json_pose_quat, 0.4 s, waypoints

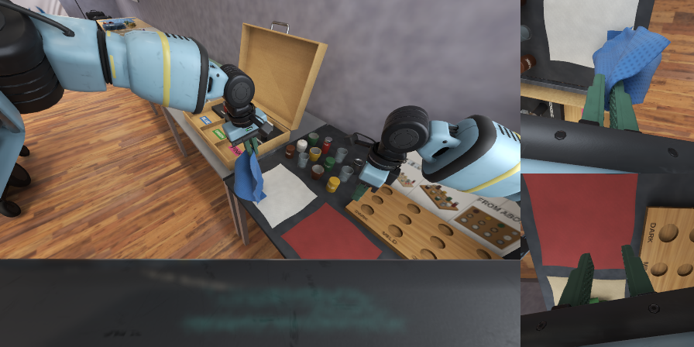R 379 -280 1033, 0 0 -100, 79 -62 0, 33. L 500 25 1077, 11 -16 -98, -49 85 -19, 8. Base. Head 0 49. Camera 91 0 1438, 66 0 -75, 0 -100 0
{"right": {"position": [0.379, -0.280, 1.033], "rotation": [0.000, 0.900, 0.436, 0.000], "gripper": 0.033}, "left": {"position": [0.500, 0.025, 1.077], "rotation": [0.032, -0.257, 0.962, -0.089], "gripper": 0.008}, "base": [0.000, 0.000, 0.000], "head": [0.002, 0.851]}

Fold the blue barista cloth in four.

{"left": {"position": [0.489, 0.047, 1.114], "rotation": [0.005, -0.182, 0.983, -0.015], "gripper": 0.004}}
